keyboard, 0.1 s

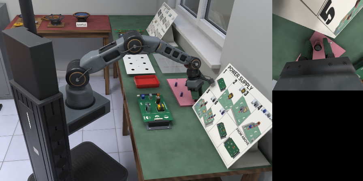R 370 740 1140, 27 94 -20, -59 0 -81, 33. Base. Camera 790, 2 53 84, 100 -5 0

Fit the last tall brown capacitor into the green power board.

> f2
